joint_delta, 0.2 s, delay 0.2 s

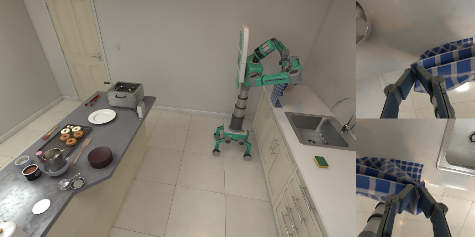R joints 119 37 92 119 -69 -95 83, 393 -158 324, 15 0 -99, 0 -100 0, 6. L joints 131 25 80 115 -66 -82 86, 393 83 326, 23 0 -97, 0 -100 0, 4. Torso joints 400. Base. Camera -424 -2171 1107, -15 80 -58, 98 19 1

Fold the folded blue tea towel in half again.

R421487447443427540439499 L422485442462418551472496 B500500500
